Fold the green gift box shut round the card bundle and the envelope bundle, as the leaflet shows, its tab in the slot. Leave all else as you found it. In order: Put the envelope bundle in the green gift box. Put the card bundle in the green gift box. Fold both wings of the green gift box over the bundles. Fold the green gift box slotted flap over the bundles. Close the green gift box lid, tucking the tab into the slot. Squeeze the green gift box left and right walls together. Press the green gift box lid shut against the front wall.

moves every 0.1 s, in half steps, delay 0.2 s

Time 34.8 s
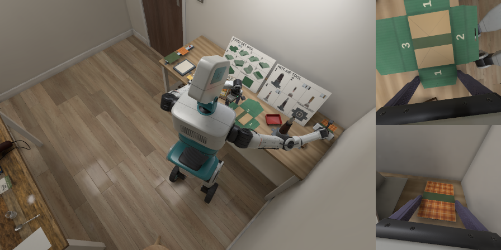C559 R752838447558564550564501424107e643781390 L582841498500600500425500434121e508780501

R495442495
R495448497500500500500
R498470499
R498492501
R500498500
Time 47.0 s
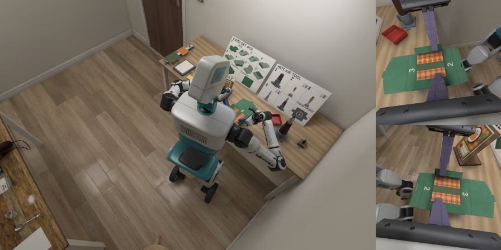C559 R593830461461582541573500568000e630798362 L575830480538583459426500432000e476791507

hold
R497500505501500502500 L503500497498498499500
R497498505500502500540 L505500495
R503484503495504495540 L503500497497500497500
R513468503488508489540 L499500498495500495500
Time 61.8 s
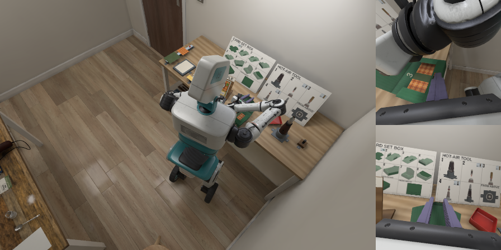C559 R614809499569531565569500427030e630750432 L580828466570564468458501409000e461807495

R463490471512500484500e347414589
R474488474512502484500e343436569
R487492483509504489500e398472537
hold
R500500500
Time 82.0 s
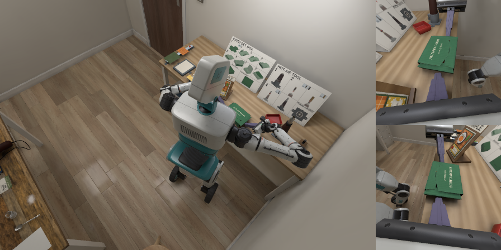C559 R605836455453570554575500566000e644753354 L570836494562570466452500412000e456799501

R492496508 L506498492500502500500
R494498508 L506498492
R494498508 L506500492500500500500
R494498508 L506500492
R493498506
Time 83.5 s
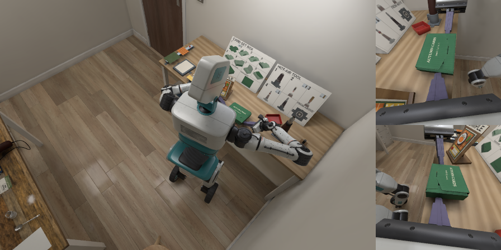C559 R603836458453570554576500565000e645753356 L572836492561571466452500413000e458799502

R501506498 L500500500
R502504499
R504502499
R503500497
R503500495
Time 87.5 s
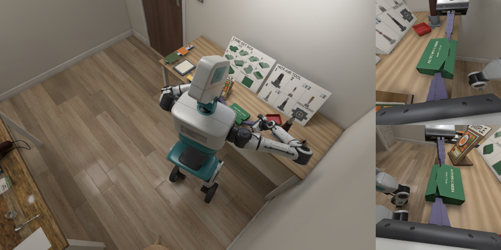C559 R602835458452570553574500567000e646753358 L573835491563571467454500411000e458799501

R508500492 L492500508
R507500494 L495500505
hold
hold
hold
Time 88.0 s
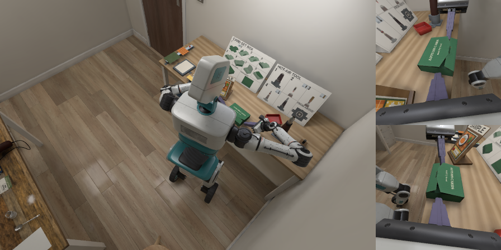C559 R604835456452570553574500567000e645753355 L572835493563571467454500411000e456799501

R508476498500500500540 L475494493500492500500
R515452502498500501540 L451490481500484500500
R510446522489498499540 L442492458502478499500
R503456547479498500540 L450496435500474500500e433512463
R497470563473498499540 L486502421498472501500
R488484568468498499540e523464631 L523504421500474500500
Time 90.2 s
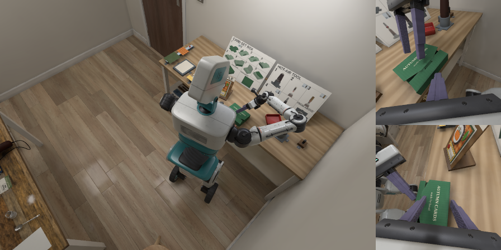C559 R596826482454586521572522566078e646743400 L576835466570571493490500400000e460815485

R499508498505500495500 L502500501
R499506498508500492500
R499506498509500489500
R498506499509500489500
R498506499508500492500
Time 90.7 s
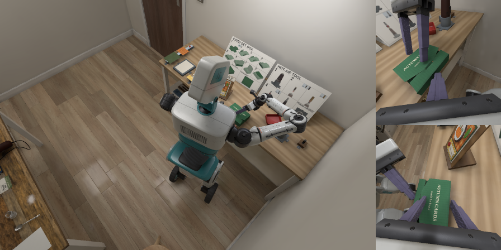C559 R596829482457587524573517566078e647742399 L576836466570571493491499400000e460815485

R498506499508500492500
R498508499508500492500
R499510498506500492500
hold
hold
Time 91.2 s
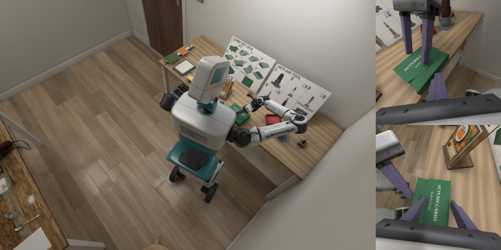C559 R596829482465588532574505567078e647740397 L576836466570571493491500400000e460815485

R500506500497500503500
R502504501493500506500 L500500500
R503498503490500509500 L496500495
R505490505489500512500 L492500492
R504490505494500508500 L492500494
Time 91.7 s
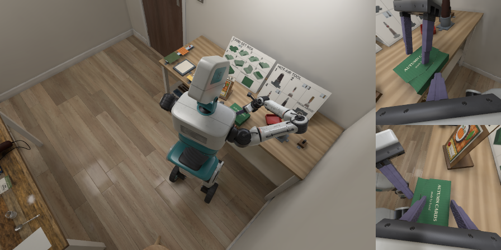C559 R596830482464588532574506567078e647740397 L576836466570571493491500400000e460815485

hold
R500500500500500500500
hold
R500496500 L498496501
R502480501 L487476504499506498500
R506460500503500497532e499478490 L476452509499512498540
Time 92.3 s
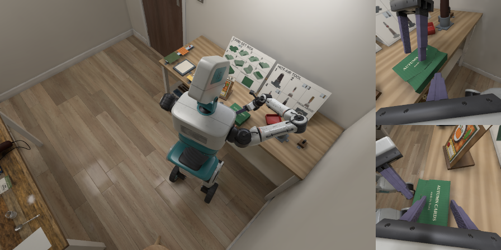C559 R596828482459587526573515567078e647742398 L575835465570571493491500400000e459815485

R515448487507504496500e504472457 L466436518500518500540
R525442470513508496500e506480427 L459428530502524499540
R532446458515510496500 L459430545502530499540
R533454453515512496500 L463436554501532502540
R526466459514510498500 L471448552498528501540
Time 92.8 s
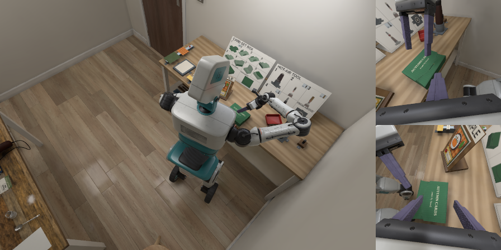C559 R600817479462586533575509565110e648737389 L567822469569570484478500403008e454806494

R519476472510506499500 L477460538498522501540
R510488485 L489478520500512500540
L498494507500502500521
hold
hold
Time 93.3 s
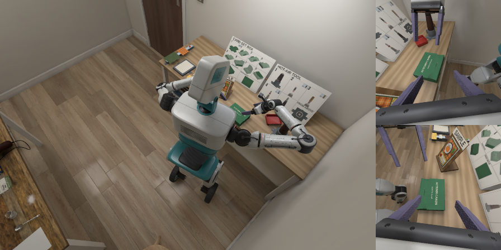C559 R606809470467583545580500560110e647740368 L560809480564570469456500410109e449794503

hold
hold
hold
hold
hold
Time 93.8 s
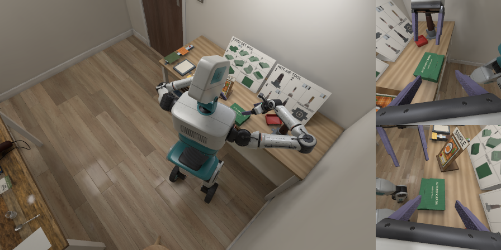C559 R606809470467583545580500560110e647740368 L560809480564570469457500410109e449794503

hold
hold
hold
hold
hold
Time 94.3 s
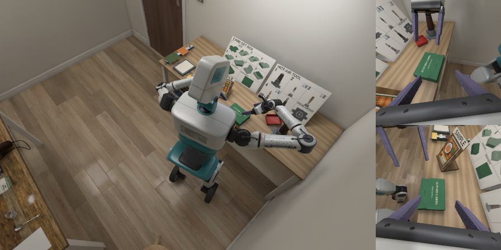C559 R606809470467583545580500560110e647740368 L560809480564570469457500410109e449794503

done
